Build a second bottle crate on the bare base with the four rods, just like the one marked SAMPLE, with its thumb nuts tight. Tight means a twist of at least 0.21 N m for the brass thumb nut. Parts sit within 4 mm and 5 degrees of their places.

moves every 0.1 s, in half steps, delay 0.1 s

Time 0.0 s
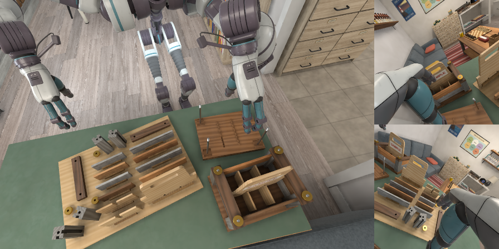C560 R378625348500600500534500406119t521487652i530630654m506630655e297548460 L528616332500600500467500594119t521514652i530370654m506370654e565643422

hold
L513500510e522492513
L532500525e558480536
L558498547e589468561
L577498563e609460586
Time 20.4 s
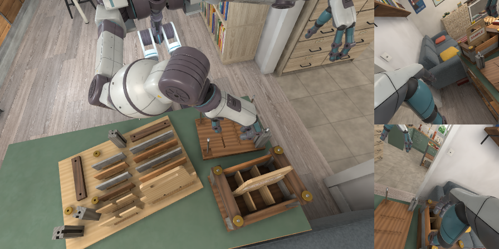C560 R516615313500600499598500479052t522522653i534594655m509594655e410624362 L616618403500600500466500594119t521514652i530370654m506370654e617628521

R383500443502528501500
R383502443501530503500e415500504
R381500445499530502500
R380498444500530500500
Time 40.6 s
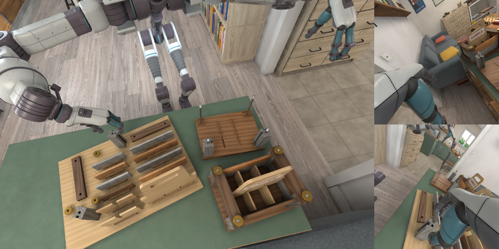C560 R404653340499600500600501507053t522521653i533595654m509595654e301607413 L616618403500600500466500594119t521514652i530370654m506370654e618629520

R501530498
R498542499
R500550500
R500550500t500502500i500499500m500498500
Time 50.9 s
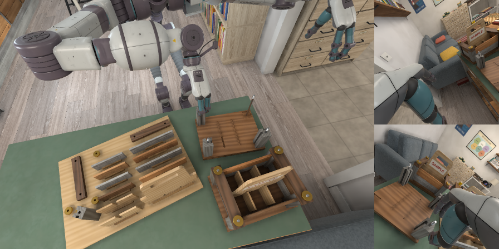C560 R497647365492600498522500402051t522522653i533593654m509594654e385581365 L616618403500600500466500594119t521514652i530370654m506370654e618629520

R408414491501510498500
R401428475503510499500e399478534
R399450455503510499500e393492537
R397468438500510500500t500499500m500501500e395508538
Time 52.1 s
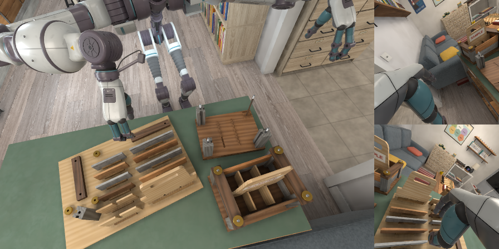C560 R434628327496600501498501400053t521522653i533594654m509595655e328585388 L616618403500600500466500594119t521514652i530370654m506370654e618629521

R415518416499510497500e464520526
R419518416498510499500e473520519
R424522416498510499500e481520512
R431524416498508499500e489514507
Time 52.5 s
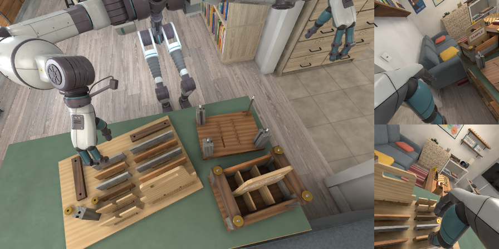C560 R415631309498600501491501400053t521522653i533595654m509595655e320590393 L616618403500600500466500594119t521514652i530370654m506370654e618629520

R434526418497508498500
R440528419497508498500t500499500
R448532422498508499500
R456534424498506499500
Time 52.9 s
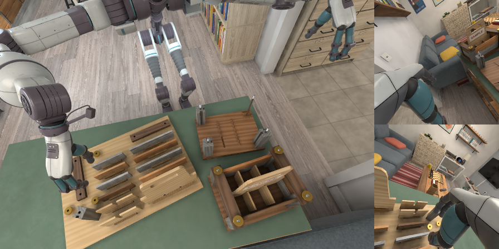C560 R401637291499600501485501401053t521521653i533595654m509595655e319593393 L616618403500600500466500594119t521514652i530370654m506370654e618629520

R462536425496506500500e515508486
R470538427496506500500e521506480
R480540431e528508475
R489542436498504499500e531510474
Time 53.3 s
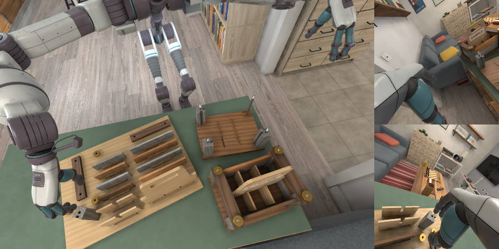C560 R393645275500600501481501402054t521521653i533595654m509595655e323595390 L616618403500600500466500594119t521514652i530370654m506370654e618629520

R496538447
R501532459
R504518477
hold
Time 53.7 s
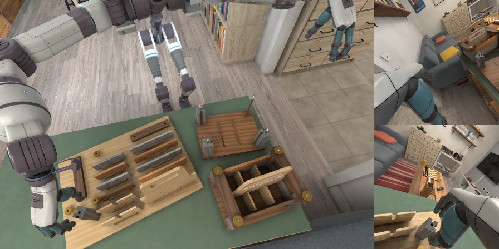C560 R391653264500600501479501402054t521521653i533595654m509595655e329597384 L616618403500600500466500594119t521514652i530370654m506370654e618629521

R502498501
hold
hold
R500506500500502500500
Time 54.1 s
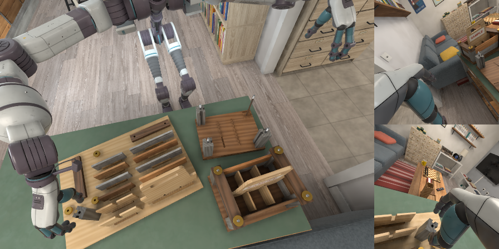C560 R391653264500600500479500402054t521521653i533595654m509595655e329598384 L616618403500600500466500594119t521514652i530370654m506370654e618629521

R498514503
R498530503499502502500
R499544502
R500552500
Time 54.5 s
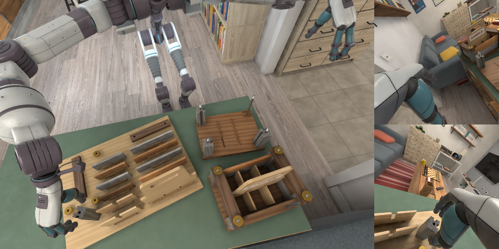C560 R391657264499600500478500403054t521521653i533595654m509595655e329599384 L616618403500600500466500594119t521514652i530370654m506370654e618629521

R500552500t500502500i500499500m500498500e501510498
R500548500t500505500i500496500m500495500
R500540500m500495500
R500524500t500504500i500496500m500495500
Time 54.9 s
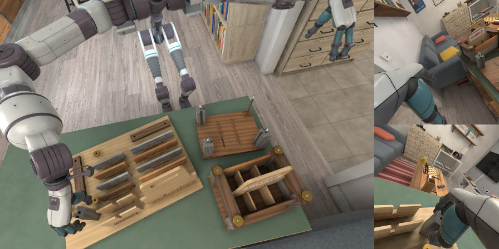C560 R391668264499600500478500403048t521523653i533593654m509592655e329602384 L616618403500600500466500594119t521514652i530370654m506370654e618629520

R500508500t500504500i500496500m500495500
Ri500496500m500495500
Rt500503500i500496500m500495500
Rt500503500i500496500m500495500
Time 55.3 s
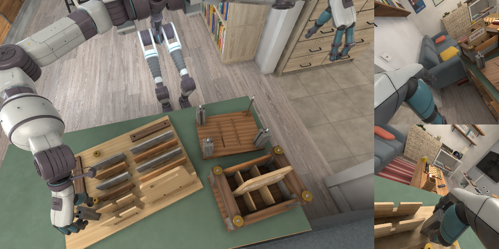C560 R391670264499600500478500403039t522528653i533588654m509586655e329603383 L616618403500600500466500594119t521514652i530370654m506370654e618629520

R500496500t500504500i500496500m500495500
R500476500i500496500m500498500
R500454500t500499500i500496500m500500499
R500440500t500506499i500498500m500496499
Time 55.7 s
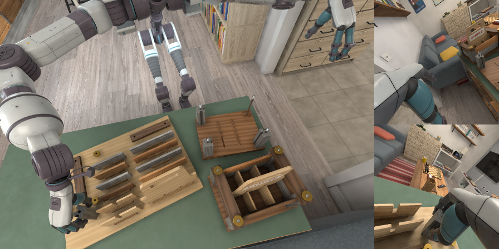C560 R391667264500600500478500403034t522529653i533584655m509583655e329603384 L616618403500600500466500594119t521514652i530370654m506370654e618629520

R500444500t501519495i499493498m499490496e498480503
R500466500t503532490i499488496m499485494e503482499
Rt503535488i498485495m499483493
Rt503534489i498484495
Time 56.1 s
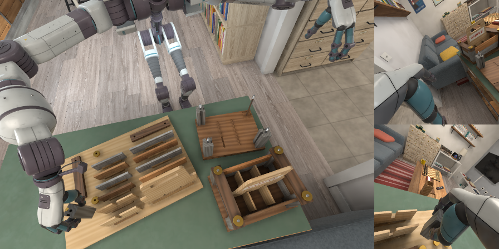C560 R391657264499600500478500403030t522532653i533583654m509581654e329599384 L616618403500600500466500594119t521514652i530370654m506370654e618629520

Rm499482493
hold
hold
R500470500
R500438500
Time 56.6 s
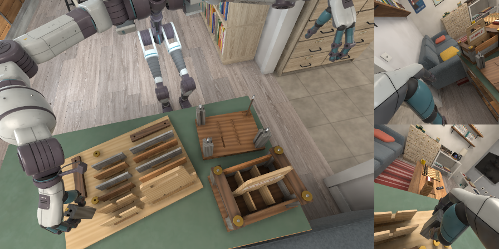C560 R391658264499600500478500403030t522532653i533582654m510581654e329599384 L616618403500600500466500594119t521514652i530370654m506370654e618629521

R500404500e502468501
R502384501e505460503
R514376508500498500500e513454498
R529380517e515456497
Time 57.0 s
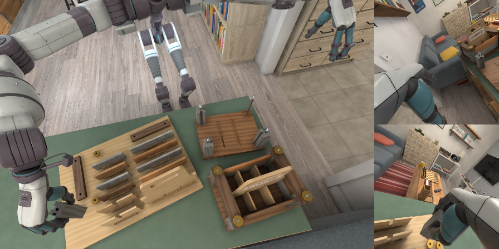C560 R391639264500600499478499403030t522532653i533582654m510581654e329593384 L616618403500600500466500594119t521514652i530370654m506370654e618629520

R555402537500496500500e516460496
R581422552500494500500
R596442562500492500500
R603456566502492501500e524476491
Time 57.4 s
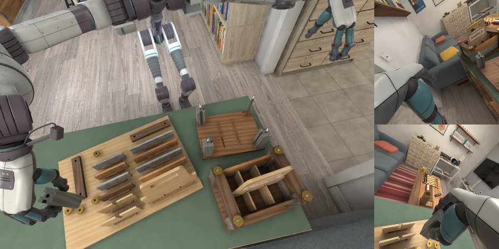C560 R402617272500600499481499402030t522532653i533582654m510581654e332585384 L616618403500600500466500594119t521514652i530370654m506370654e618629520

R603466569502492501500e527472490
R607472571500492500500e530474488
R608476572501492498500e537476484
R608480572501492498500e543478481
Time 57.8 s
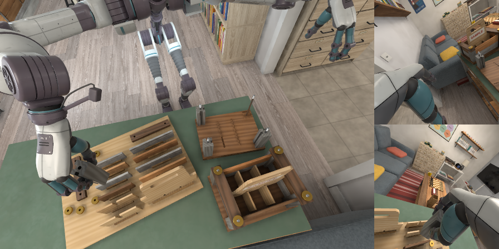C560 R425609286500600498487498401030t522532653i533582654m510581654e338579382 L616618403500600501466500594119t521514652i530370654m506370654e618629520

R609484570503492499500e546480480
R609488570503492499500e550476481
R607490571500492500500e555474481
R607490571500492500500e558478480
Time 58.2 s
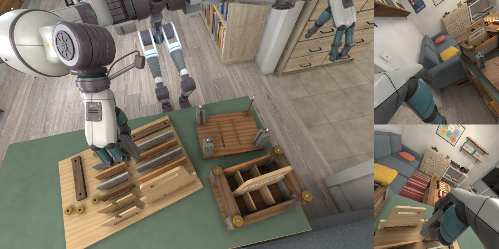C560 R449605302500600499492499400030t522531653i533582654m510581654e347574378 L616618403500600501466500594119t521514652i530370654m506370654e618629520

R608490572501492498500e565478480
R608494572501492498500e568476482
R607494571500492500500e575476483
R607494571500492500500e578476485 L500500500
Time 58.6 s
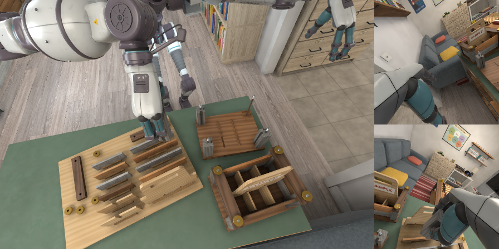C560 R472604318501600498498498400030t522531653i533582654m510581654e361569374 L616618403500600501466500594119t521514652i530370654m506370654e618629520

R608494572500490500500e580480486
R608494572501490498500e587476490
R605498570501492498500e587480493
R602500568500494500500e588482496
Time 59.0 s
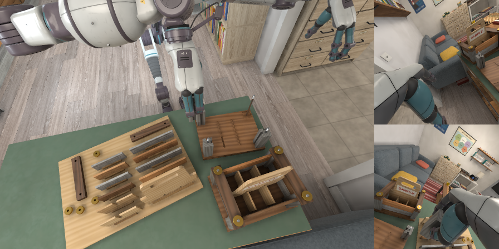C560 R496602333501600498505498400030t522531653i533582654m510581654e379564371 L616618403500600501466500594119t521514652i530370654m506370654e618629520

R600502567500492500500e589486498
R596504565501492498500e587488502
R593508563501492498500e586492503
R590510559499492497500e584492507
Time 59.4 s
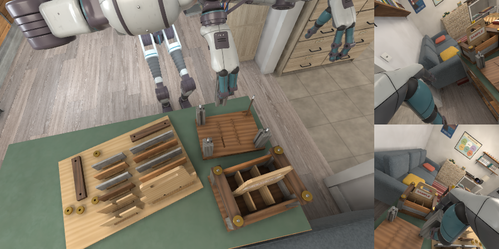C560 R518603348501600498510498401030t522531653i533582654m510581654e399560370 L616618403500600501466499594119t521514652i530370654m506370654e618629520

R587516557498494499500
R582520554498494499500
R577524551499494497500e571506509
R570532547501494498500e567506511
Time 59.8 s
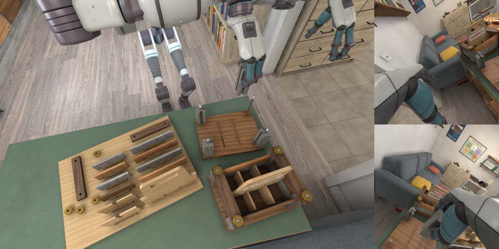C560 R537606360502600497515497401030t522531653i533582654m510581654e418560372 L616618403500600501466500594119t521514652i530370654m506370654e618629520

R561538542
R554546538498496499500
R543552530498496499500
R532556521e532524500
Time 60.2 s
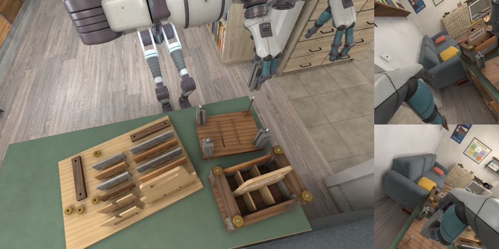C560 R551614370502600497519497402030t522531653i533582654m510581654e432563374 L616618403500600501466500594119t521514652i530370654m506370654e618629520

R519554511501498498500m498483494e518522497
R508546507e506520494
R501526503
hold
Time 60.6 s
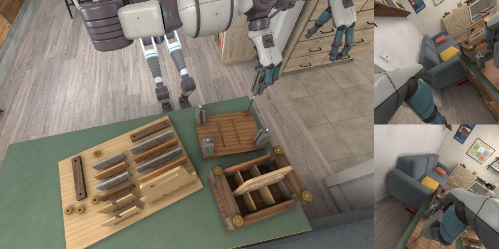C560 R556626373502600497520497402030t522531653i533582654m509581655e437568374 L616618403500600500466500594119t521514652i530370654m506370654e618629520

hold
hold
R500502500499498502500
R500504500499498506500
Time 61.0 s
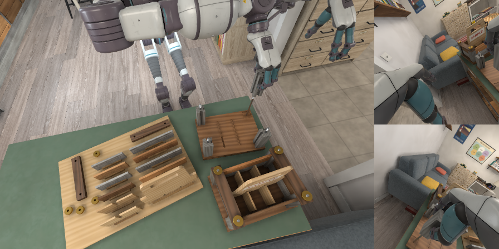C560 R556627373502600497520497402030t522531653i533582654m508581655e437568373 L616618403500600500466500594119t521514652i530370654m506370654e618629520

R501506503
R501510503
R500512500
R498514499
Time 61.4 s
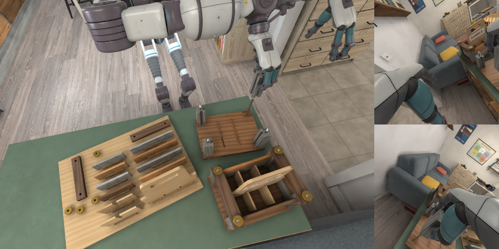C560 R556629373500600497521497402030t522531653i533582654m508581655e438568374 L616618403500600500466500594119t521514652i530370654m506370654e618629520

R498514499
R500512500
hold
hold
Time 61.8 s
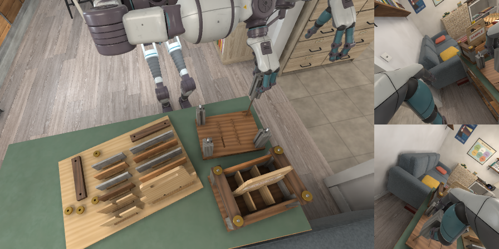C560 R556632373500600497521497402030t522531653i533582654m508581655e438570373 L616618403500600500466500594119t521514652i530370654m506370654e618629520

hold
R500526500t502534488
R500554500e507522495
R500578500e507530492
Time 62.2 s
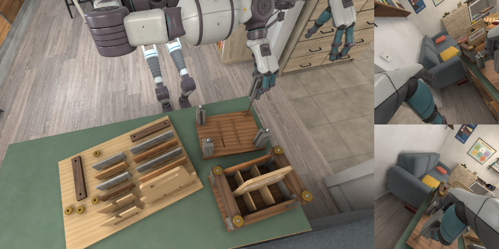C560 R556635373500600497521497402030t522532653i533582654m508581655e438571373 L616618403500600500466500594119t521514652i530370654m506370654e618629520

R500586500e508540491
R500592500e509550489
R500590500e509546492
R499576502
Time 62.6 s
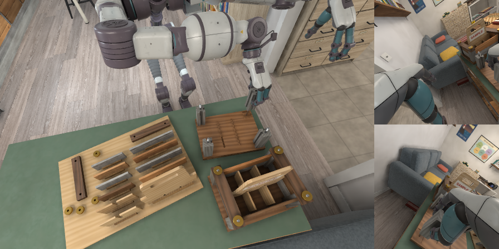C560 R556654373500600497521497402030t521532653i533582654m508581655e440580371 L616618403500600500466500594119t521514652i530370654m506370654e618629520

R499560502
R500538500497500501500
R498524499
R500512500497500501500
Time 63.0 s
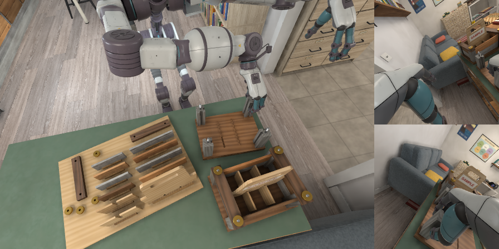C560 R556666373499600496521496402030t521532653i533582654m508581655e442587370 L616618403500600500466500594119t521514652i530370654m506370654e618629520

R500508500
R500504500
R498504499
hold
Rt502533489
hold
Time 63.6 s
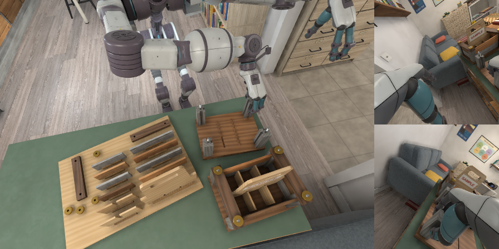C560 R556667373499600495521495402030t521532653i533582654m508581655e442588370 L616618403500600500466500594119t521514652i530370654m506370654e618629520

R500502500
R501500503
R502500504
R504500505
R504500505503500499500
R503500506504500498500
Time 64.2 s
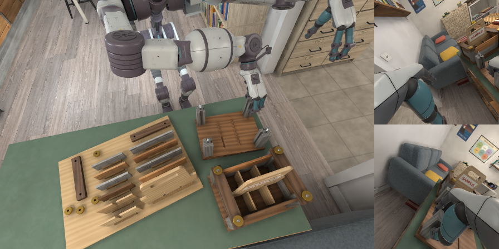C560 R556667373499600495521495402030t521532653i533582654m508581655e443588370 L616618403500600500466500594119t521514652i530370654m506370654e618629520

hold
R503502506
hold
R501504503
R500506500
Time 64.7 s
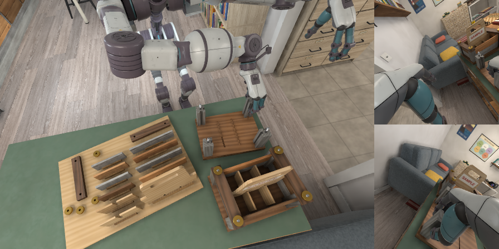C560 R556667374500600496521496402030t520532653i533583654m508582655e443589370 L616618403500600500466500594119t521514652i530370654m506370654e618629520

R497508498e500500500
Re496494500
R498502499
hold
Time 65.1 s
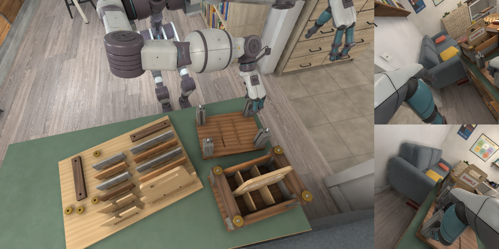C560 R556668373500600496521496402030t521532653i533582654m508581655e442588370 L616618403500600500466500594119t521514652i530370654m506370654e618629521

hold
Rt502525493i499488497m500486495
R500498500t500509498i500496499m500495498
Rt500499500i500501500m499500500
Rm499501500
Ri500501500m500501500
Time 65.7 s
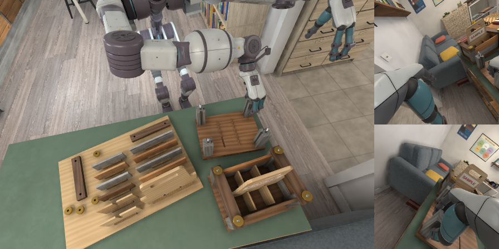C560 R556668373500600496521496402032t521530653i533583654m509582655e442588370 L616618403500600500466500594119t521514652i530370654m506370654e618629521

Rt500500499i500501500m500501500
Rt500498500i500503500m500503500
Rt500494500i500508500m500509499
Rt500492500i500510500m501510499
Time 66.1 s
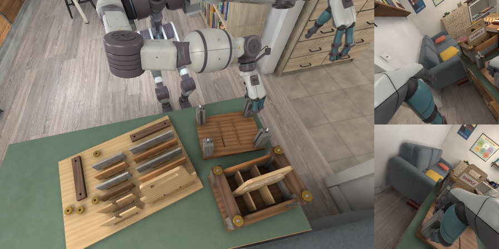C560 R556668373500600497521497402036t521529653i533585654m508584655e442588370 L616618403500600500466500594119t521514652i530370654m506370654e618629521

Rt500495500i500506500
Rm501503500
R500492500i501499500
R500468500
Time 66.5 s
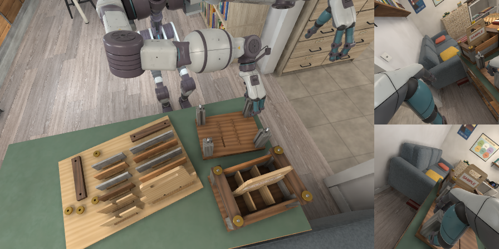C560 R556668373500600497521497402051t521522653i533594654m509594654e442588370 L616618403500600500466500594119t521514652i530370654m506370654e618629521

R500440500i500501500
R500416500t501504500i500499500m500498499e492456507
R501398498t501502500m500498500e490442510
R500384500i500499500e488434514
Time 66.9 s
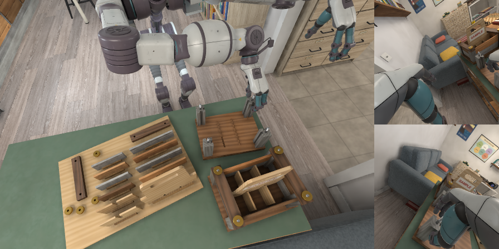C560 R556656373500600496521496402050t521523653i534594654m509594654e440583370 L616618403500600500466500594119t521514652i530370654m506370654e618629521

R500374500t501509499i500495499m500495499e488434516
R498368499t500501500i500499500m500498500e486436517
R485374494t500503500i500496500m500496500e474442513
R452398484502496501500t499501501i500497501m500496501e443456499
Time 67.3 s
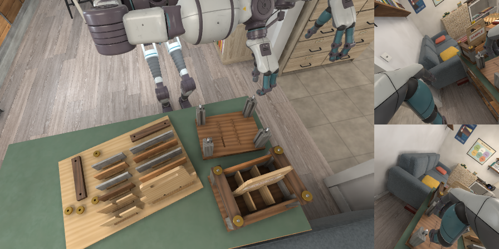C560 R556629373500600496521496402040t522529652i534590654m509589654e437568374 L616618403500600500466500594119t521514652i530370654m506370654e618629520

R417434472502494501500e409470486
R391486465502494501500t500503500i500496500m500496500e385496475
R383528462502492501500t500504500i500495500m500497500e375522469
R385554463502492501500t500507499i500496499m500496499e374538471
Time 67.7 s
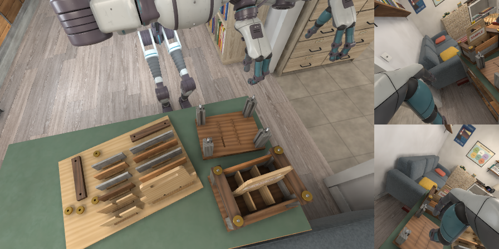C560 R540614368500600497525497403036t521530653i534587655m509585655e420562372 L616618403500600500466500594119t521514652i530370654m506370654e618629521

R388562465502492501500t500499500i500499500m500499500e379544478 L501500498500500500500
R390566466502494501500t500501500i500498500m500499500e379546485
R390566466503494502500i500501500e381544494
R390566466503494502500t501508499i499497500m500496499e380550500 L499500502
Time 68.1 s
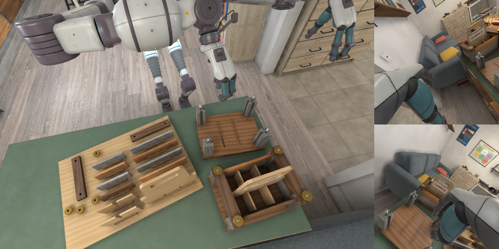C560 R515627361501600497530497405030t521533653i534583654m509583654e392571367 L616618403500600500466500594119t521514652i530370654m506370654e618629520

R390566466502492501500t500501500i500499500m500498500e379552509
R390568466502492501500i500499500m499500500e379550518
R392566467503494499500t500504499i500498499m500498499e381550526
R395562467503494499500t499500500i500499500m500499500e386546533
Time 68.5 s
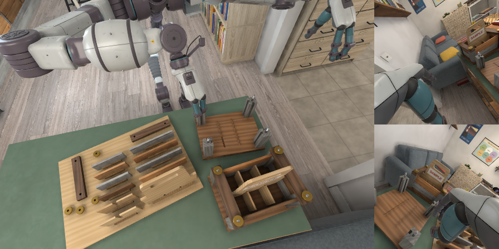C560 R491642353500600498536499407025t522536653i533581654m509580654e366582368 L616618403500600500466500594119t521514652i530370654m506370654e618629521

R396562468502494501500i500501500m501500500e390546538
R401556471502494501500t500506499i500497500m500497500e403542543
R409552473t500499501i500500501m500499501e409534545
R416544474500498500500t500500501i500501500m499500500
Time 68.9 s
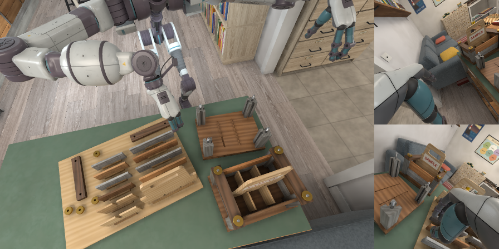C560 R468655347500600500540500408022t521537652i533581654m509579654e342592377 L616618403500600500466500594119t521514652i530370654m506370654e618629521

R423540476500498500500t501508498i500496499m499496499
R430536478500498500500t500500501i500498500m500500501
R438532480500498500500t500505499i500497500m500497500
R446528482t499495502i500501501m501502501e460512533
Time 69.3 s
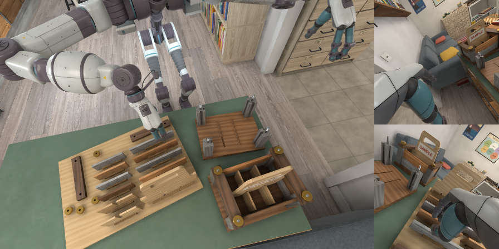C560 R451664341500600500542500409014t522543652i533578654m508576654e326599386 L616618403500600500466500594119t521514652i530370654m506370654e618629521

R459520488500498500500t500497500
R478510494m500502500
hold
Rt500499500
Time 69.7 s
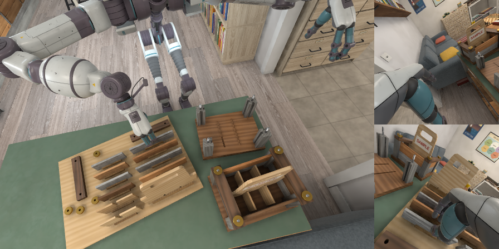C560 R442669339500600500543500410019t521538653i533579655m509578655e319601392 L616618403500600500466500594119t521514652i530370654m506370654e618629521

hold
hold
R503506499
R504516498502502501500
